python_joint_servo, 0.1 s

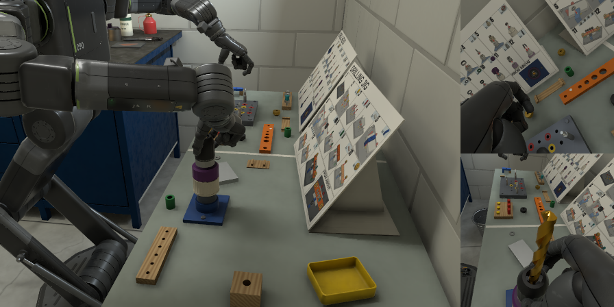R joints 84 59 -92 82 132 -70 -41, 437 -253 972, -42 21 -88, 46 89 -1, 37, tips 14 20 124, 24 72 125, 7 72 125, -10 40 61, -21 40 55. L joints 76 71 -81 126 51 -68 62, 432 273 971, 0 -1 -100, -100 0 0, 33, tips 15 -14 108, 16 -80 109, 6 -44 74, -10 -41 66, -22 -40 60. Torso joints 328. Base. Camera 595 -978 1334, -13 88 -46, 99 14 -1
right.servo_j([1.459, 1.032, -1.601, 1.439, 2.308, -1.230, -0.712])
right.gripper.move(0.037)
right.move_thumb(0.014, 0.020, 0.124)
right.move_index(0.024, 0.072, 0.125)
right.move_middle(0.007, 0.072, 0.125)
right.move_ring(-0.010, 0.040, 0.061)
right.move_little(-0.021, 0.040, 0.055)
left.servo_j([1.320, 1.237, -1.417, 2.205, 0.883, -1.191, 1.083])
left.gripper.move(0.033)
left.move_thumb(0.015, -0.014, 0.108)
left.move_index(0.016, -0.080, 0.109)
left.move_middle(0.006, -0.044, 0.074)
left.move_ring(-0.010, -0.041, 0.066)
left.move_little(-0.022, -0.040, 0.060)
torso.move(0.328)
base.move(0.000, 0.000, 0.000)

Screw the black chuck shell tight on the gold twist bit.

right.servo_j([1.472, 1.229, -1.652, 1.723, 2.140, -0.840, -0.253])
right.gripper.move(0.022)
right.move_thumb(0.017, 0.034, 0.121)
right.move_index(0.023, 0.064, 0.124)
right.move_middle(0.006, 0.066, 0.123)
right.move_ring(-0.010, 0.040, 0.059)
right.move_little(-0.021, 0.041, 0.053)
left.servo_j([1.317, 1.234, -1.419, 2.202, 0.880, -1.189, 1.083])
left.move_middle(0.006, -0.044, 0.075)
left.move_ring(-0.010, -0.041, 0.065)
left.move_little(-0.021, -0.040, 0.060)
torso.move(0.329)
